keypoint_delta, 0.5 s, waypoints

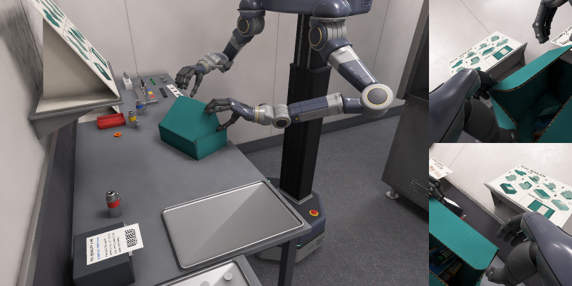R -120 394 1124, -34 70 -63, -33 -71 -62, 52, tips 15 15 124, 21 81 125, 4 82 125, -13 80 122, -28 82 109. L -18 443 949, -87 49 -6, 50 87 -7, 70, tips 16 -5 125, 21 -91 125, 4 -89 125, -12 -89 122, -28 -90 109. Base. Camera 570, -2 50 87, 100 4 0

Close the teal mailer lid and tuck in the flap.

R533485424535516531509545533t500501500i500498500m500496500r500498500l500498500 L499501499499496501503504500t499500499i500504500r500501500l500498499 B500500500
